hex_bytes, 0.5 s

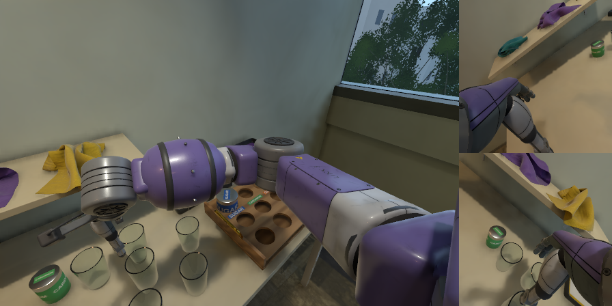R -264 375 276, 1 100 0, -76 1 65, 78, tips 15 0 124, 24 94 125, 6 94 125, -10 41 66. L -534 320 -172, 0 100 0, 66 0 -75, 96, tips 15 12 123, 21 -106 124, 4 -106 125, -13 -107 122. Base. Head -41 29. Camera 1322, 0 49 87, 100 0 0

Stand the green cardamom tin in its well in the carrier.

C8C9EB8D680A8057903508008008007FF7EA8008007ED800800800800800800800800800800000800800800800800800800800800800800800800800800800800
